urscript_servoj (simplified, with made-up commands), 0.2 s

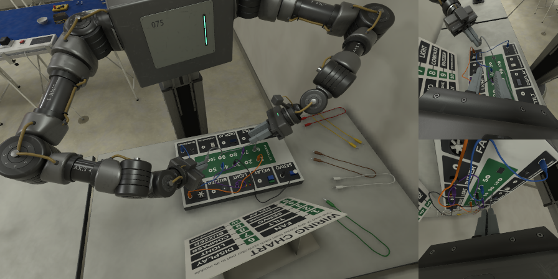R joints 77 34 -98 102 -45 26 42, 423 -64 167, -36 68 -64, -88 -47 0, 2. L joints 78 52 -94 118 -37 20 -144, 421 121 234, -15 -80 -58, -88 38 -29, 27. Torso joints 797. Base. Camera 774 -129 831, -55 15 -82, 36 93 -6
right: servoj([1.3354, 0.5997, -1.7039, 1.7723, -0.7924, 0.4489, 0.7255])
right: rq_move(251)
left: servoj([1.3687, 0.9108, -1.6408, 2.0548, -0.6447, 0.3480, -2.5088])
left: rq_move(193)
set_torso([0.797])
set_base([0.000, 0.000, 0.0000])

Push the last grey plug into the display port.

right: servoj([1.3419, 0.6029, -1.6994, 1.7800, -0.7953, 0.4517, 0.7336])
right: rq_move(255)
left: servoj([1.2664, 0.8072, -1.6231, 2.0062, -0.4710, 0.3160, -2.5929])
set_torso([0.793])
set_base([0.000, 0.000, 0.0002])
